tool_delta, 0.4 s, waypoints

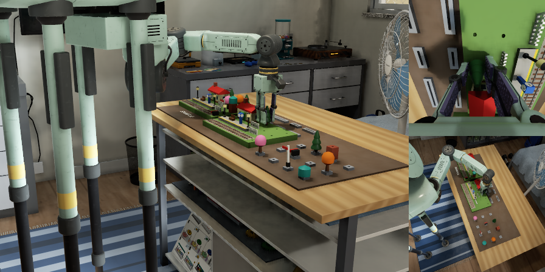R 214 423 1628, 0 100 0, -88 0 -47, 30. Base. Camera 478, 0 29 96, 100 0 0

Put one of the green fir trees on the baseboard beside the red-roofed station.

R500500506500500500491 B500500500
